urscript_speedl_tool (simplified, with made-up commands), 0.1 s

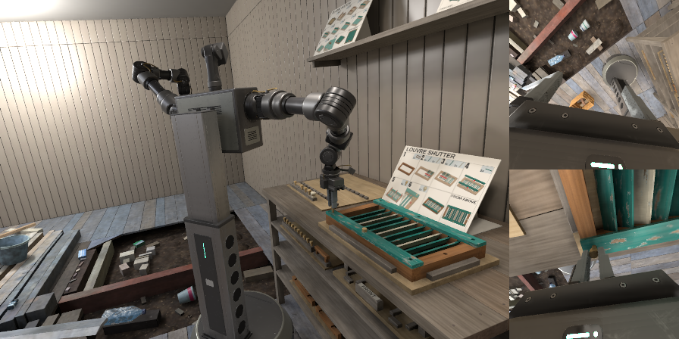R 275 452 1117, 0 100 0, 30 0 -95, 16. L -435 92 1869, 0 100 0, 84 0 -54, 110. Base. Camera 560, -3 24 97, 99 11 0

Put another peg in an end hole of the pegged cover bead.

right: speedl(in_tool([0.001, -0.005, 0.035, 0.00, 0.00, 0.00]), a=5)
right: rq_move(255)
left: speedl(in_tool([0.000, 0.000, 0.000, 0.00, 0.00, 0.00]), a=5)
left: rq_move(0)
set_base([0.000, 0.000, 0.00])
